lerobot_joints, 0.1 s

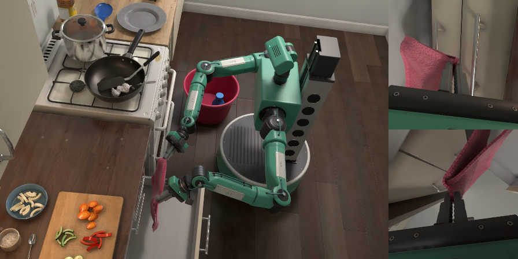R joints 90 -20 -95 66 13 -20 -149, 576 461 700, 41 90 -14, -63 17 -75, 4. L joints 99 93 -79 94 72 -61 -89, 571 720 763, 75 26 -61, 66 -15 74, 5. Torso joints 200. Camera 465 1540 2291, 0 -62 -78, -99 -9 8
{"right_j1.pos": 90.4, "right_j2.pos": -19.8, "right_j3.pos": -95.0, "right_j4.pos": 65.7, "right_j5.pos": 13.4, "right_j6.pos": -20.0, "right_j7.pos": -148.5, "right_grip.pos": 4, "left_j1.pos": 99.3, "left_j2.pos": 93.2, "left_j3.pos": -78.5, "left_j4.pos": 94.3, "left_j5.pos": 72.3, "left_j6.pos": -61.4, "left_j7.pos": -88.8, "left_grip.pos": 4, "t1.pos": 199.6}

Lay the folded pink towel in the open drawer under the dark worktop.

{"right_j1.pos": 89.4, "right_j2.pos": -20.0, "right_j3.pos": -95.9, "right_j4.pos": 62.2, "right_j5.pos": 12.2, "right_j6.pos": -17.1, "right_j7.pos": -148.6, "right_grip.pos": 0, "left_j1.pos": 97.0, "left_j2.pos": 92.2, "left_j3.pos": -80.1, "left_j4.pos": 94.3, "left_j5.pos": 69.2, "left_j6.pos": -54.9, "left_j7.pos": -85.4, "left_grip.pos": 0, "t1.pos": 199.6}
